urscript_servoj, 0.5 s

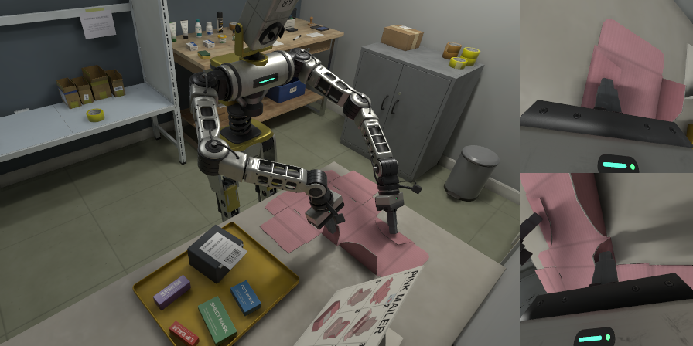R joints 76 31 -87 74 -94 60 -137, 571 -112 923, 21 33 -92, -1 -94 -34, 0. L joints 71 14 -90 46 -107 36 -136, 685 80 883, 56 -28 -78, 0 -94 34, 0. Torso joints 467. Base. Camera 927 -755 1684, -58 53 -62, 65 76 4
servoj([1.3189, 0.5476, -1.5139, 1.2917, -1.6441, 1.0538, -2.3827]) # right
rq_move(255) # right
servoj([1.2456, 0.2406, -1.5700, 0.8006, -1.8728, 0.6349, -2.3735]) # left
rq_move(255) # left
set_torso([0.467])
set_base([0.000, 0.000, 0.0000])

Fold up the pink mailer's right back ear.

servoj([1.2576, 0.4175, -1.5457, 1.2038, -1.7100, 0.9731, -2.3276]) # right
servoj([1.2470, 0.2423, -1.5714, 0.8082, -1.8701, 0.6445, -2.3707]) # left
set_base([0.000, 0.000, 0.0001])
